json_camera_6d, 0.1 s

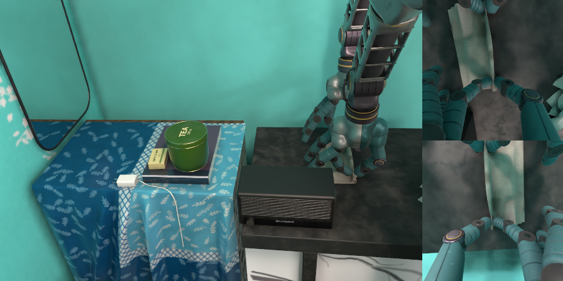R 472 -18 1374, 6 92 39, -97 -4 26, 1, tips 0 -17 232, 37 137 226, 0 12 234, -37 139 225. L 441 91 1216, 16 69 71, 96 6 -28, 2, tips 0 18 232, 37 -139 225, 0 -12 234, -37 -138 225. Camera 1770, -10 -82 -56
{"right": {"position": [0.472, -0.018, 1.374], "rotation": [-0.251, 0.396, -0.883, -0.966, -0.042, 0.256], "gripper": 0.001, "thumb": [0.000, -0.017, 0.232], "index": [0.037, 0.137, 0.226], "middle": [0.000, 0.012, 0.234], "ring": [-0.037, 0.139, 0.225]}, "left": {"position": [0.441, 0.091, 1.216], "rotation": [0.238, -0.721, 0.650, 0.957, 0.061, -0.283], "gripper": 0.002, "thumb": [0.000, 0.018, 0.232], "index": [0.037, -0.139, 0.225], "middle": [0.000, -0.012, 0.234], "ring": [-0.037, -0.138, 0.225]}}

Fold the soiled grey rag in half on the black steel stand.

{"right": {"position": [0.475, -0.020, 1.372], "rotation": [-0.251, 0.396, -0.883, -0.966, -0.042, 0.255], "gripper": 0.028, "thumb": [0.000, -0.030, 0.232], "index": [0.037, 0.162, 0.209], "middle": [0.000, 0.028, 0.234], "ring": [-0.037, 0.160, 0.210]}, "left": {"position": [0.444, 0.088, 1.214], "rotation": [0.239, -0.721, 0.651, 0.957, 0.061, -0.284], "gripper": 0.028, "thumb": [0.000, 0.030, 0.232], "index": [0.037, -0.160, 0.210], "middle": [0.000, -0.027, 0.234], "ring": [-0.037, -0.159, 0.210]}}
